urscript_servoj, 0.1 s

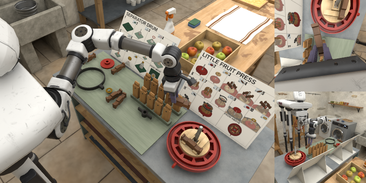R joints -36 106 85 106 73 78 0, 711 -195 197, 7 -20 -98, -94 -34 0, 19. Torso joints 682. Base. Camera 157 -489 931, 48 45 -75, 70 -71 2
servoj([-0.6344, 1.8492, 1.4890, 1.8435, 1.2810, 1.3562, 0.0051])
rq_move(210)
set_torso([0.682])
set_base([0.000, 0.000, 0.0000])

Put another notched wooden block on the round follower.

servoj([-0.4720, 1.8210, 1.5096, 1.7571, 1.2878, 1.3581, 0.1186])
rq_move(254)
set_base([0.000, 0.000, 0.0001])
